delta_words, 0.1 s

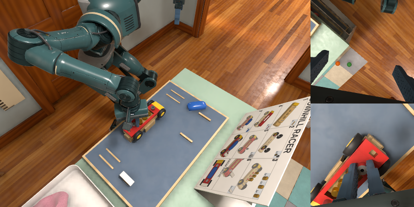R -84 666 387, 0 100 0, -98 0 -18, 16. L 104 486 851, 0 100 0, 20 0 98, 110. Base. Camera 758, 0 81 59, 100 0 0

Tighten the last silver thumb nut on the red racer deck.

R right 0 cw 28 close 6 L right 0 B500500500
